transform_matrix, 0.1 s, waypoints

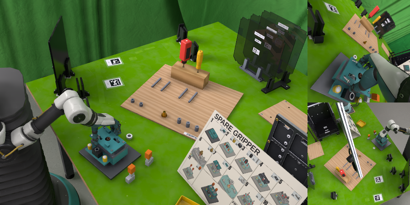R 424 -212 105, 7 -13 -99, 89 47 0, 75, tips 15 0 126, 21 90 125, 5 90 125, -13 85 121, -27 88 110. Base. Camera 262 -1132 1088, 28 70 -66, 94 -34 3
matrix: -0.460 0.885 0.071 0.424 0.876 0.466 -0.126 -0.212 -0.145 0.004 -0.989 0.105; gripper: 0.075; thumb: 0.015 0.000 0.126; index: 0.021 0.090 0.125; middle: 0.005 0.090 0.125; ring: -0.013 0.085 0.121; little: -0.027 0.088 0.110
base: 0.000 0.000 0.000

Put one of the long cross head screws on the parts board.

matrix: -0.459 0.886 0.069 0.424 0.876 0.465 -0.127 -0.211 -0.144 0.003 -0.990 0.105; gripper: 0.060; thumb: 0.015 0.018 0.127; index: 0.021 0.080 0.126; middle: 0.004 0.083 0.124; ring: -0.013 0.084 0.122
